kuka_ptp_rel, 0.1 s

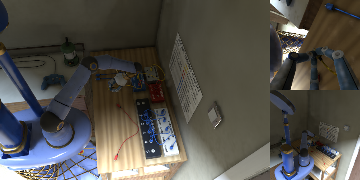R joints -53 65 -35 71 -131 -97 -169, 368 331 856, -67 2 -74, 74 -2 -67, 2, tips 0 -3 141, 12 4 144, -12 4 144. Torso joints 529. Base. Camera 350 -536 2098, 12 55 -83, 99 -15 4

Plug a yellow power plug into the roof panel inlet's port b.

PTP_REL {A1 0.17, A2 -1.09, A3 -0.88, A4 -1.84, A5 -0.76, A6 0.74, A7 0.24}
GRIP(2.4)
SET_middle({middle_x 0.0, middle_y 0.0, middle_z -1.0})
